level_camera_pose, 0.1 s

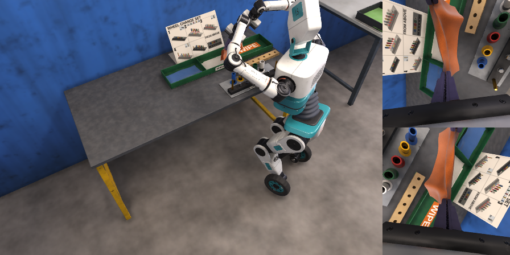R 248 1183 1855, -37 88 29, -69 -47 55, 2. L 133 1186 1705, -37 88 29, 69 47 -55, 3. Base. Camera 2264, -6 76 65, 100 8 0
R562796714463588529431453555002 L533796676463588529569547445003 B500500500

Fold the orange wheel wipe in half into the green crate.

R562796714463588529431453555000 L533796676463588529569547445000 B507499436
